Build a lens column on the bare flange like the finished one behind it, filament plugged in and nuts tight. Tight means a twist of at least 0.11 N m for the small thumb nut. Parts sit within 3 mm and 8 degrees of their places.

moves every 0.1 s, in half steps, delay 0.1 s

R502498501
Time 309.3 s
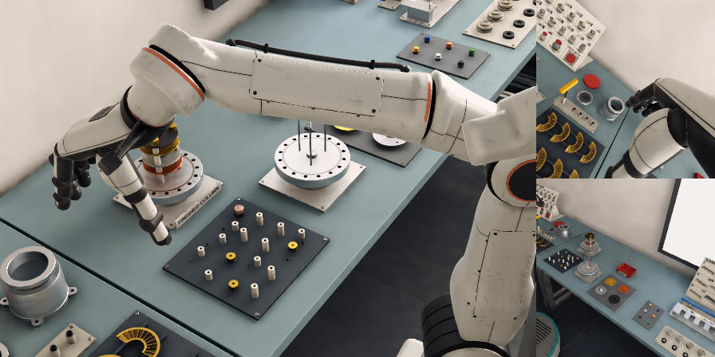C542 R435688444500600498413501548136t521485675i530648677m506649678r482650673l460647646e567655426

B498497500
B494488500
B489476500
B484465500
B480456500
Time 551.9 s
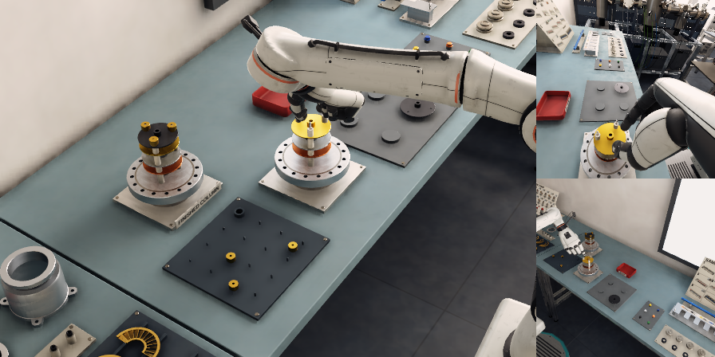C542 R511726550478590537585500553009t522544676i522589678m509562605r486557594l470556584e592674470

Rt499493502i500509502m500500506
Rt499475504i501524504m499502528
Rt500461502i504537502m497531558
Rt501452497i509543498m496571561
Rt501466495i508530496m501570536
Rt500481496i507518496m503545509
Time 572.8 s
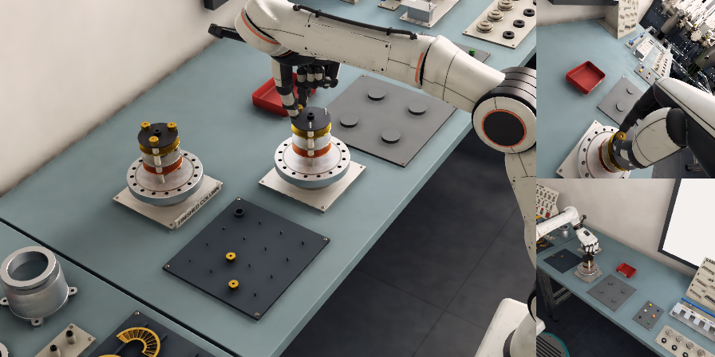C542 R504731565498600500547500588005t520547677i523583678m509564589r486561579l469559572e579680480

R475496495i499501500
R460498489
R487500483
R525498480t500499500i500498499
R544496475
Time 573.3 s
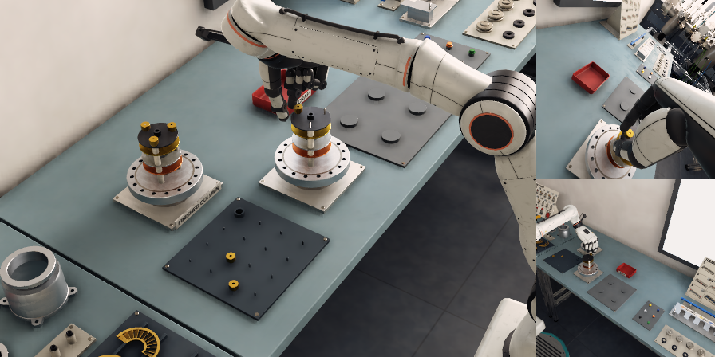C542 R499731563499600501547500588007t520547676i523586678m509563589r486561579l469559572e575681481

R547498469
R540498502i501490497
R534500545i501493498
R507504548i500499500m500498504r500500504l500500503
R474500526t501501500i500502501m500499510r500497506l501498506
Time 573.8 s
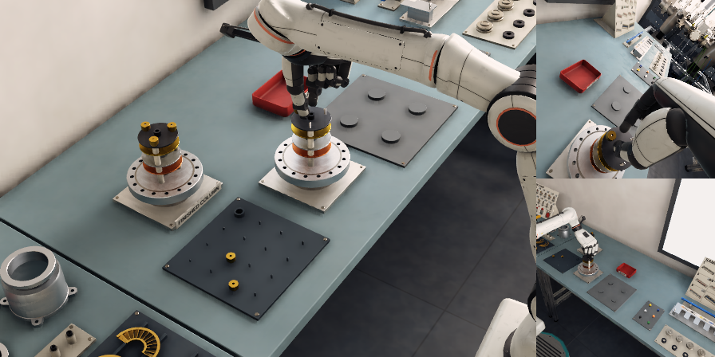C542 R509731565498600500547501588007t520545677i523583676m509563589r486561579l469559573e584677478

R460500521m500499508r500497507l501497506
R464500523t509504500m499501505r500498504
R465500496t510510499m499500502r500500503l500499502
R470498460t506510498l500500501
R497496452t501502499i499500500m500500503r500500503l500500502
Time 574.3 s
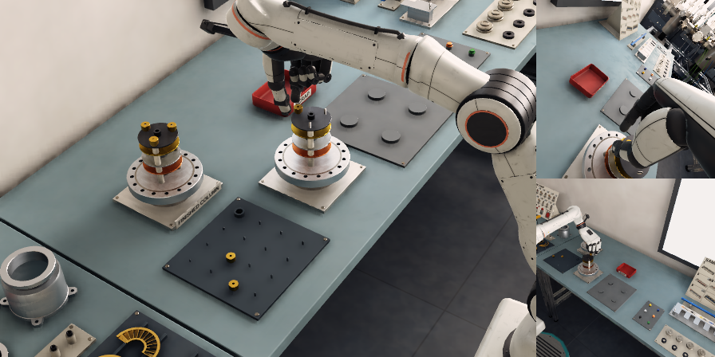C542 R499731567499600500547501588006t523547677i523586678m509562599r486558588l470556580e574682484

R530496471t498499500m500500503r500500503l500500502
R543496476m500500503r500500503l500500502
R545498470m500500503r500500503l501500502
R538498501i500493499
R531502543
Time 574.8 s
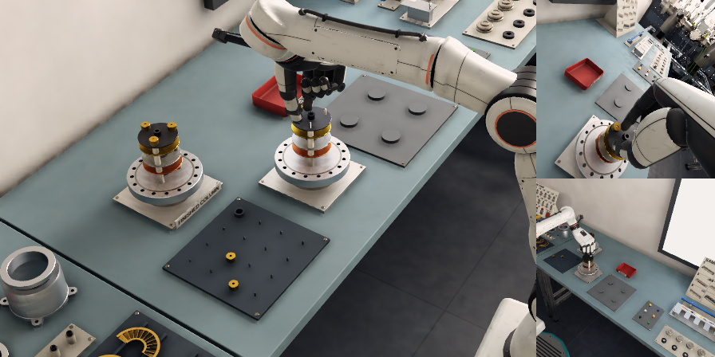C542 R506731559498600501547500588006t522547676i522587678m509561603r486557592l470556583e583678478

R502504545i500499500m500500501l500500501
R472502525i500501500m500500501
R460500526
R463500529t508504500
R466502499t508509499
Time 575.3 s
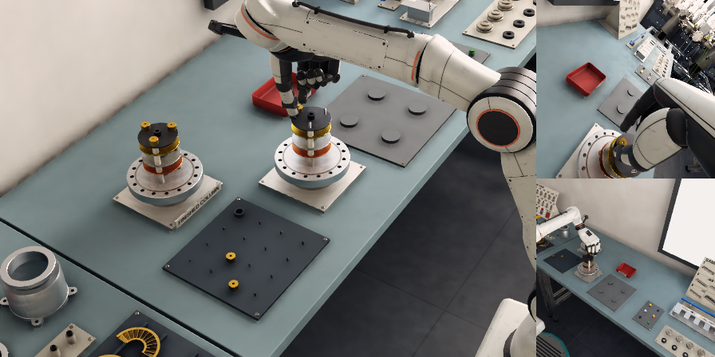C542 R502731568498600500547501588014t518539678i522586678m509562605r486557593l470556584e578680482

R474502457t504506499
R499498453t500501500r500500501
R529496473500500500500t498499500m500500501
R542494478
R544494472
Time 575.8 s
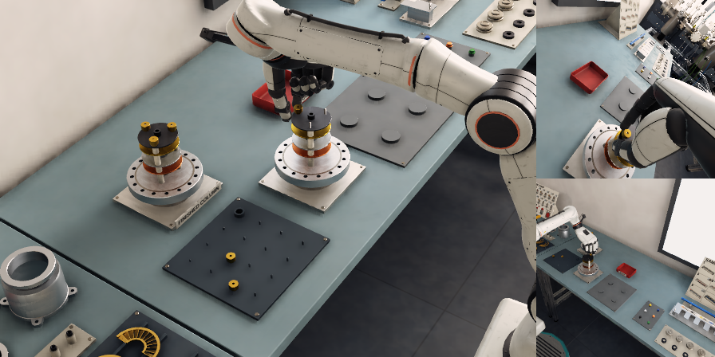C542 R502732563499600501547500588008t522547677i522591679m509562605r486557594l470556584e577680481

R541494500i500494499
R535496540i500495499
R507500545i500499500
R475502527
R464502523t503502500i500501500
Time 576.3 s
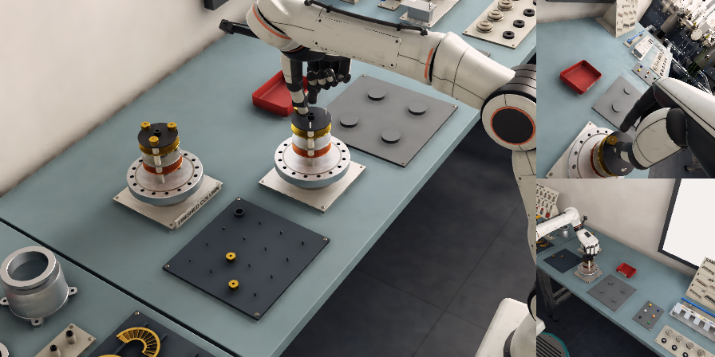C542 R508731567498600499547501588008t516544677i522586678m509562606r486557594l469556584e582678480

R464502523t510504500
R464502495t513510499
R468500459t508512498
R496496454t501503499
R530496471t497499500
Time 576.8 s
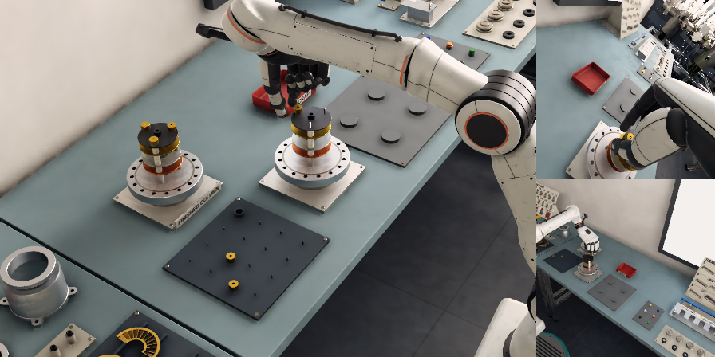C542 R499731565499600500547501588005t525548676i522586678m509562606r486557594l470556584e574682483

R545498477
R543500474i499495499
R538500506i500493498
R536500546i500496499
R508502546i499500500
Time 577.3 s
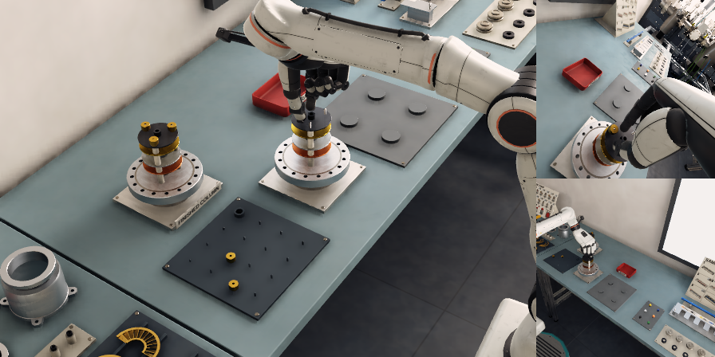C542 R508731562498600501547500588005t522547676i522586678m509562606r486557594l470556584e583677478

R475500527t499501500i500501501
R459498523i500501500
R457496526t508504500
R458500497t512511499
R467502461t507512498
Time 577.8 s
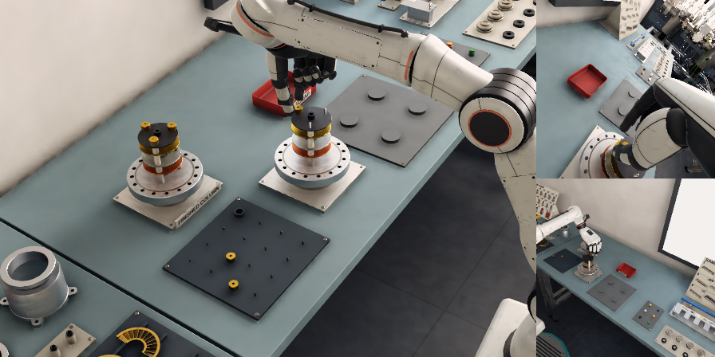C542 R501731570499600500547501588009t520543677i522586678m509562606r486557594l470556584e575682484

R494496453t501502499
R528496470t498498500
R543496476
R545498470
R541498500i500493499
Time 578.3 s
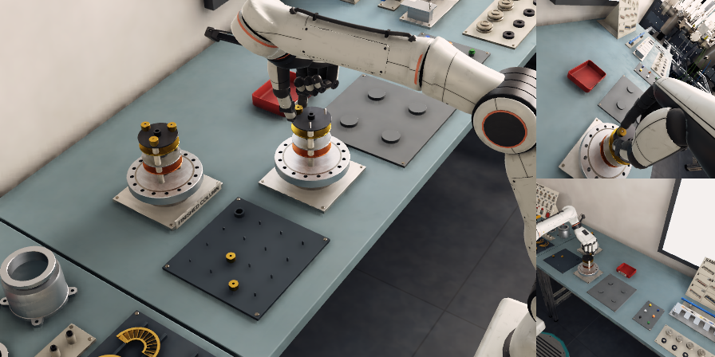C542 R504731561498600501547500588009t522547676i522592679m509562606r486557594l470556584e579679480

R534498542i500494499
R506502547i500499500
R474502526
R460502521i500501500
R461504524t509505500
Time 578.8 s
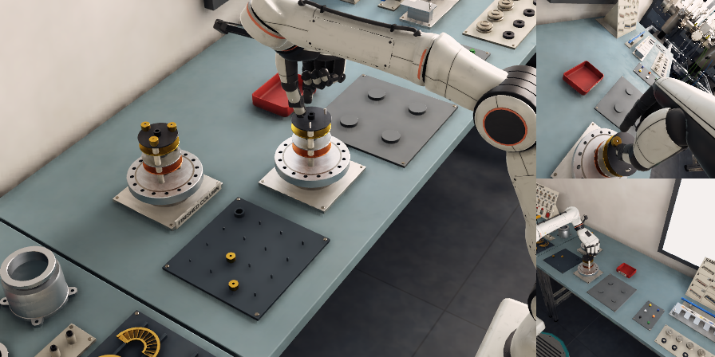C542 R505731567499600499547501588012t514541677i522586678m509562606r486557594l470556584e580679481

R464504495t509509499
R469500457
R497496452t500501500
R529498473t498499500
R544498479
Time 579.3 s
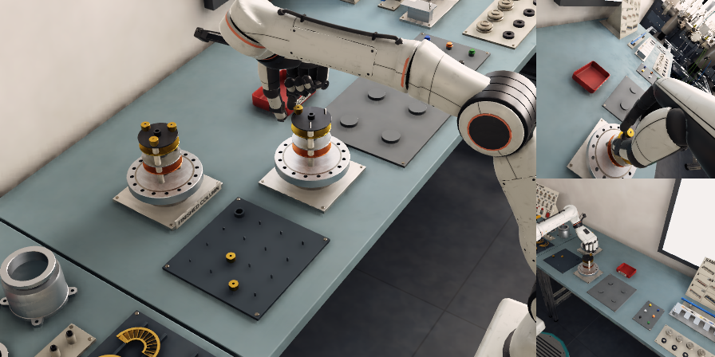C542 R499731563499600501547500588005t523547677i523586678m509562606r486557594l470556584e575682482

R547500467
R528500470i499492498
hold
Ri500496499
hold
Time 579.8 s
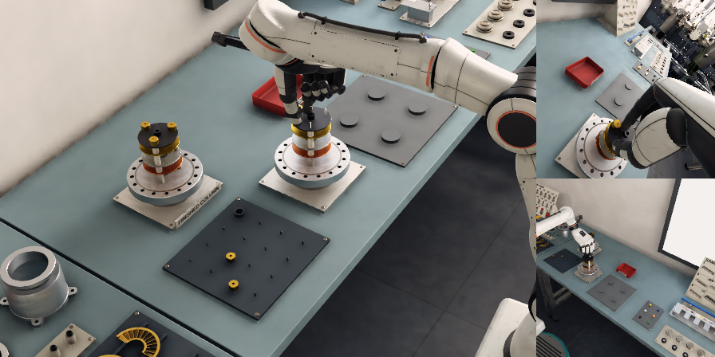C542 R505731558498600501547500588007t522547676i522588678m509562606r486557594l470556584e583678477

R505500503
R519500527
R530498552i500497500
R509498544i500500501
R477498524i500502500
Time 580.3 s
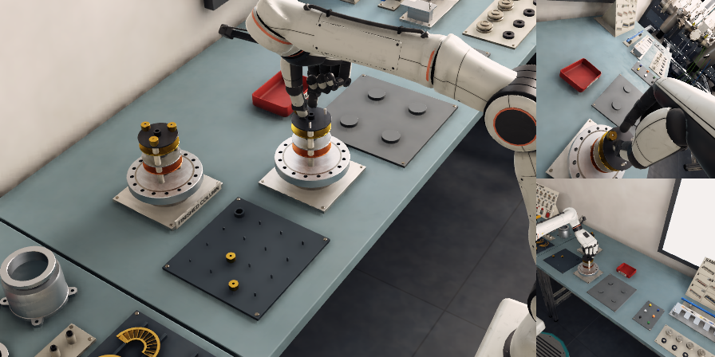C542 R509731565499600500547501588008t522544677i522585678m509562606r486557594l470556584e583678479

R464498523
R463496525t507505500
R463498497t509510499
R468500459t505510498
R497498452t501502499
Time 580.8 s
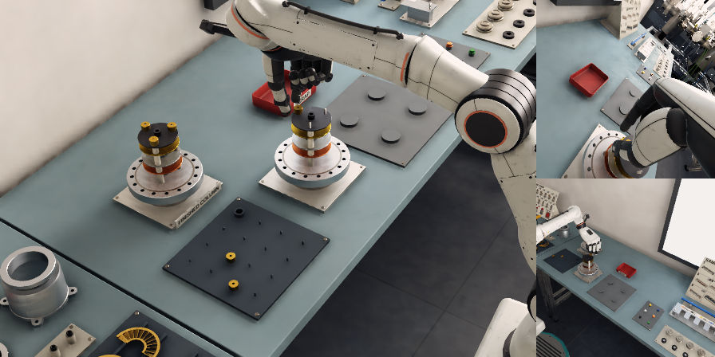C542 R499731567499600500547501588006t523547677i522586678m509562606r486557594l470556584e574682484

R533498470t499499500
R544498479t498498501
R543500474
R536500505t499499500i499493499
R533502544
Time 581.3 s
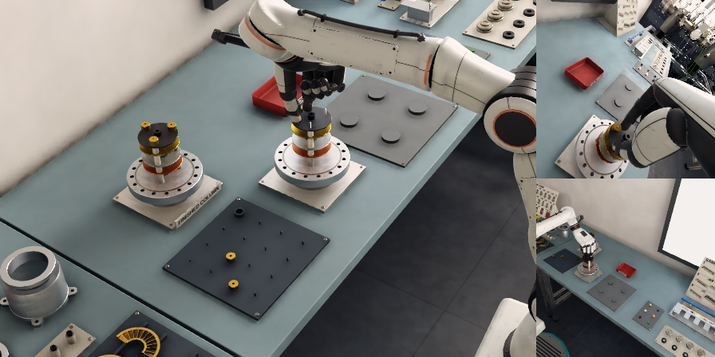C542 R506731560498600500547501588007t522546677i522588678m509562606r486557594l470556584e582678478

R505502544i500499500
R475498525i500501500
R462498522t502504499
R461496524t508506499
R463498497t509510499
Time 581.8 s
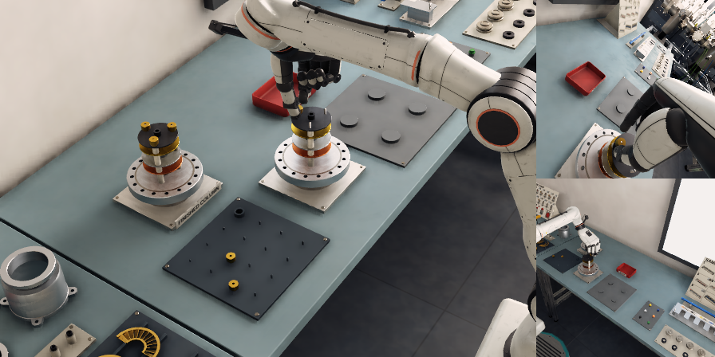C542 R503731568499600499547501588014t517538678i522586678m509562606r486557594l470556584e578680482

R470498460t505509499
R501496454t500501500
R533496470t498498500
R543496476
R542500471
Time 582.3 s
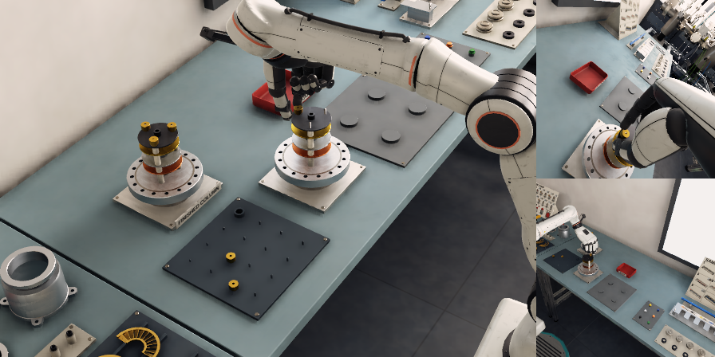C542 R502731562499600501547500588008t522547676i522592679m509562606r486557594l470556584e577680480

R538500501i500493498
R535500540i500494499
R506500542i500499500
R475498525i500501500
R460502521
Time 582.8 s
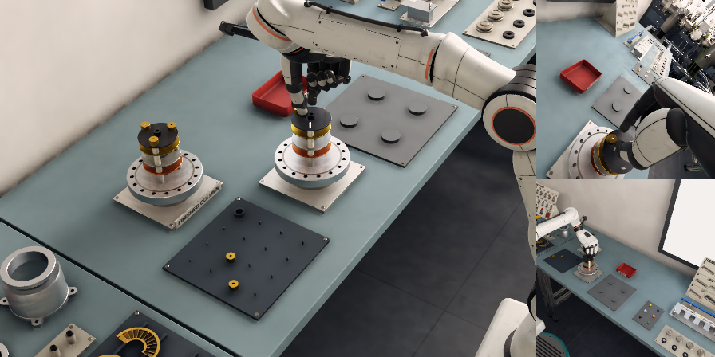C542 R507731566498600499547501588007t518546676i522585678m509562606r486557594l470556584e582678480

R461502524
R463504497t508507500
R469500462t505507499
R499494458t501502500
R532496477t499499500
